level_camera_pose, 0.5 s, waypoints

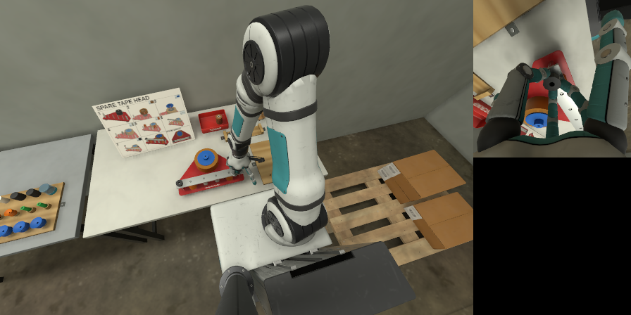R 12 792 378, 1 100 0, -90 0 -43, 24, tips 0 -19 146, 100 -33 139, 12 16 146, -11 18 147, -101 -32 139. Base. Head -15 61. Camera 1776, 0 87 49, 100 0 0
R503698344501600500410500457024t500500500i500500500m500500500r500500500l500500500 B500500500 E500500

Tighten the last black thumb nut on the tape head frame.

R503698345500600499417501556010t500535472i491503505m480474477r519469475l511504506
